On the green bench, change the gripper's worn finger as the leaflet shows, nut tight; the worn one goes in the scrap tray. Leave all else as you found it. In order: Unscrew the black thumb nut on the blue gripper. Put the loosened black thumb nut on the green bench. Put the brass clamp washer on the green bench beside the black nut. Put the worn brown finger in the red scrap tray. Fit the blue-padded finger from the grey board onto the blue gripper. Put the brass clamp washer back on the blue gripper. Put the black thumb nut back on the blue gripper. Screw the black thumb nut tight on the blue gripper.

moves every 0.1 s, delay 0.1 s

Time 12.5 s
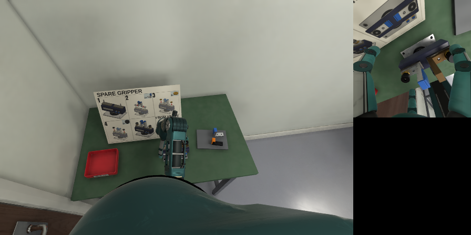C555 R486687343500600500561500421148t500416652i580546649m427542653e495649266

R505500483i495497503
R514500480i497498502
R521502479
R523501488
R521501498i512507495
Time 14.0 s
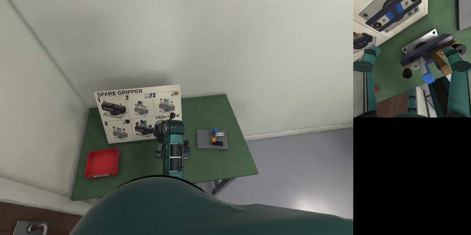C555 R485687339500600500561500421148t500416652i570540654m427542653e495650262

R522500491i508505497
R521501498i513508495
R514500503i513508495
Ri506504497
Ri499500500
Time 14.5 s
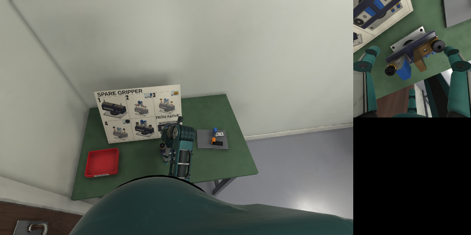C555 R494687335500600500561501421148t500416653i574543652m427542653e496650259

hold
hold
R500500499
Ri499499501
hold
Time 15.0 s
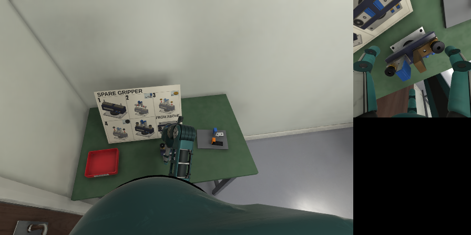C555 R494687335500600500561500421148t500416652i574543652m427542653e496650259

hold
R499500499
hold
hold
R498500509
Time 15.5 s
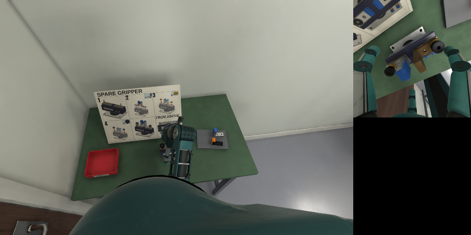C555 R494687335500600500561500421148t500416652i573542653m427542653e496650259

R494500518
R487500520
R480500518
R479501510i493496503
R482501500i490494504
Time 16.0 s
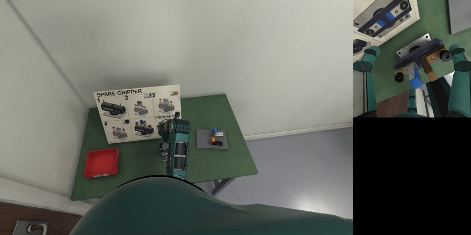C555 R489687342500600500561500421148t500416652i581547649m427542653e495649265

R491500489i490494504
R502499483i497498501
R512500482i501501500
R518500485i504502499
R519500492i508505497
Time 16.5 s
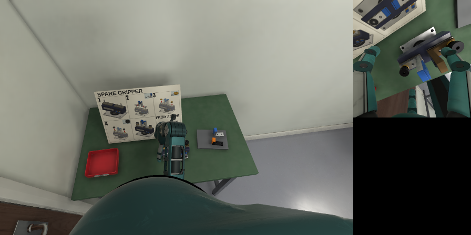C555 R487687338500600500561500421146t500416652i566538655m427542653e495650261

R517501500i513508495
R509500511i514508494
R500499519i513507495
R489498523i508505496
R481499520
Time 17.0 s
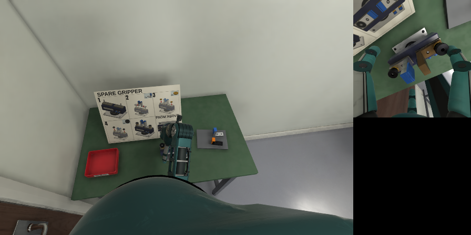C555 R492688338500600500560500420148t500416653i578545650m427542653e496650262

R480501510i496498502
R483501500i493496504
R493499490i492496504
R504499484i494496503
R513500481
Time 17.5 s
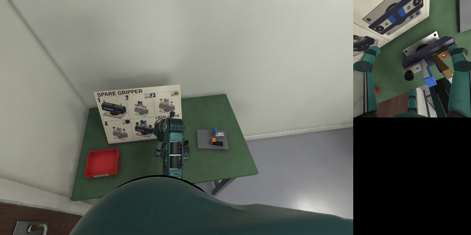C555 R484687342500600501561500421148t500416652i576544651m427542653e495649264

R520501481i501500500
R522500490i506503498
R520500499i512507496
R511500511i514508494
R500500519i513507494
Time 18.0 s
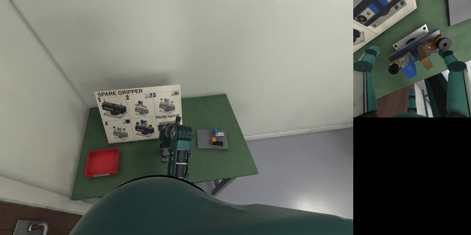C555 R492687335500600500561500421146t500416653i566538656m427542653e496650259

R489500521i507504496
R482499519
R480500509i497498502
R483500499i494496503
R492500490i492496504
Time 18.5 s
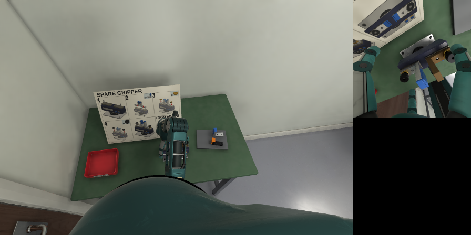C555 R487687343500600500561500421148t500416652i582547648m427542653e495649265

R503500484i493496503
R513500480i495497502
R520501481
R522501489i505503499
R519501499i511506497
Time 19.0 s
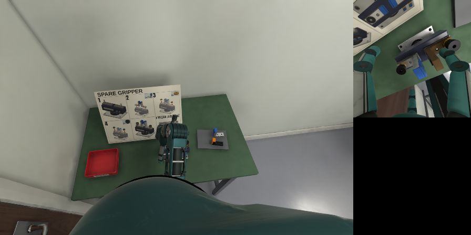C555 R488687336500600500562500422144t500416653i563536655m427542653e496650259

R510500511i512507496
R499499519i511506496
R488499521i506504497
R480499519
R479500510i495497503
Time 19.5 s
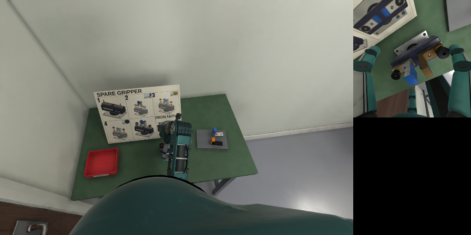C555 R490687340500600500560500420148t500416652i582547648m427542653e495649264

R482499500i490494505
R492499490i489494505
R503499484i492496503
R513500482i497499501
R520501483
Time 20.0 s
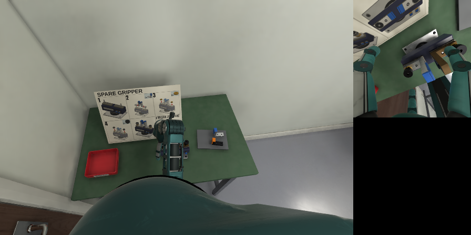C555 R485686339500600501562500421148t500416652i571541653m427542653e495650262

R522501491i505503499
R520501500i511506497
R509500511i509505496
R498500518
R487499519i501500499
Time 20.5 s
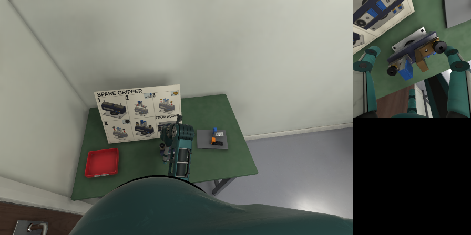C555 R492687337500600500561500421148t500416653i574543653m427542653e496650261

R480499516
R479499507i493496504
R483500498i492495504
R494500490
R503500484i499499501
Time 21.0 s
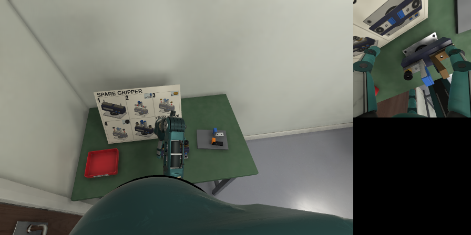C555 R485687342500600500561500421148t500416652i574543652m427542653e495649265

R512500483
R518500485i502501499
R522500491i506503497
R520501499i510506496
R512500503i508504497
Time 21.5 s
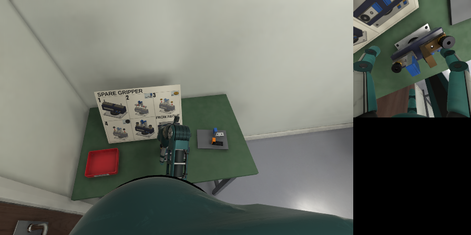C555 R491687335500600500561500421148t500416653i569540654m427542653e496650259

Ri502501499
R500500500i499499500
Ri498499501
R501500499t500503500i496498501m502499500
R505499501t500509500i492495500m507496500
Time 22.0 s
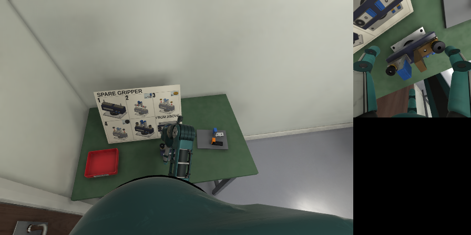C555 R493687335500600500561500421148t500416652i574543652m427542653e496650259

R510499502t500512500i490494500m510494500
R512500503t500510500i491495500m510494500
R513500503t500507500i490494500m509495500
R512500503t500505500i490494500m509495500
R511500504t500505500i490494500m509495500
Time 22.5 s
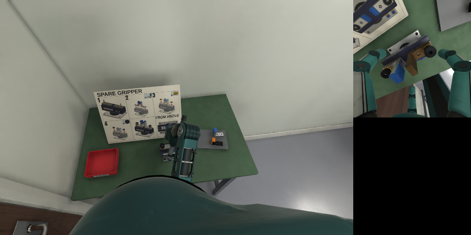C555 R498686336500600500561500421123t500430653i561535653m440535653e497650260

R511501505t500506500i490494500m509495500
R511502506t500507500i490494500m510494500
R510503506t500508500i490494500m510494500
R510503505t500508500i490494499m510494500
R509503505t500509500i490494494m510494496
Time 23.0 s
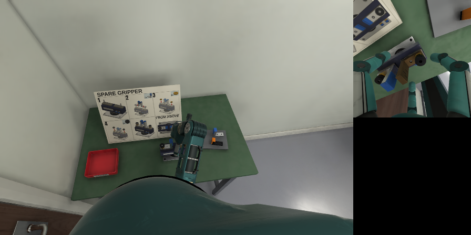C555 R504687339500600500561500421094t500440653i545526653m454527653e499649264

R508504504t500509500i490494490m510494491
R508504504t500508500i489494486m510494487
R507504504t500511496i490494490m510494488
R505503503t500512491i492495494m509495492
R503502502t500512488i497498498m503498496
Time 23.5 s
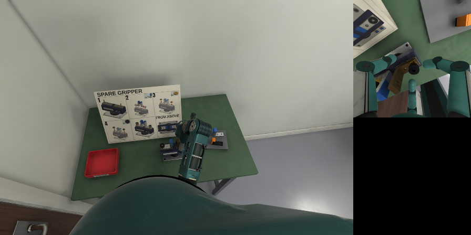C555 R509689341500600500561500421058t500454652i528516639m471517640e501648266

R501501501t500511488i498499499m502499499
Rt500510492m502499499
Rt500505500i498499499
Rt500498504i494496497m506497497
Rt500495501i499500500m501500500
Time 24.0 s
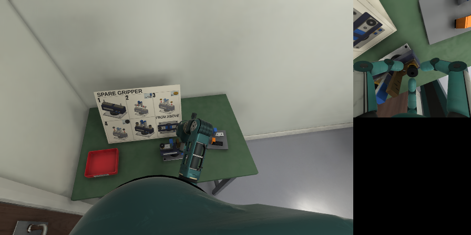C555 R510690342500600500561500421039t500471638i524514637m476514636e501648267

Rt500501497
hold
Rt500504498
Rt500508499i496498500m504498501
R500500499t500512499i491495500m509495500
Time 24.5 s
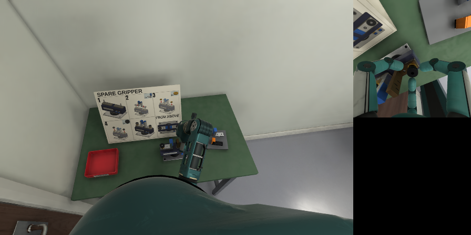C555 R510690342500600500561500421038t500471637i523513636m477513636e501648267

Rt500512499i490494500m510494500
Rt500500499i498499499m502499499
Rt500500498i496498497m503498497
Rt500503496i493496494m506496494
R500499500t500505497i492495494m508496495
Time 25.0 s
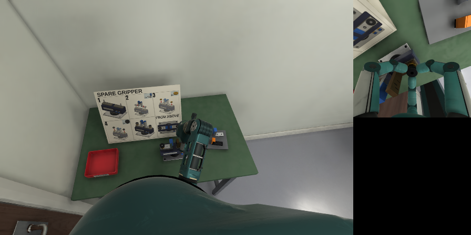C555 R510690342500600500561500421022t500480636i516509636m484509636e501648267

R500497500t500506498i492495495m508495496
hold
R500498500
Rt500505497m508495494
Ri492495495
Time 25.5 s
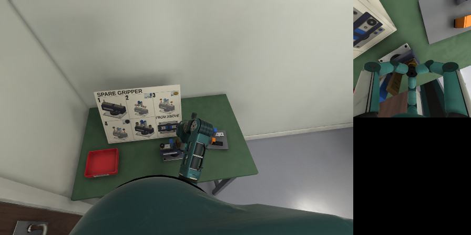C555 R510689342500600500561500421019t500482635i515509635m485509636e501648267

Rm509495494
Rt500506497i491495494
R499498500
R500496500
R500494500
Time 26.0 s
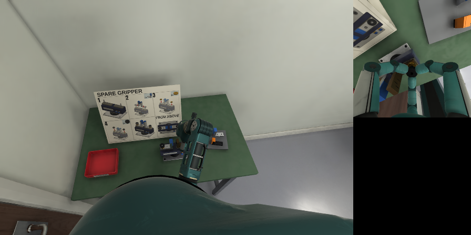C555 R510689342500600500561500421018t500482635i515508635m485509635e501648267

R502492498
R506490495
R514494490
R524502483
R531509476
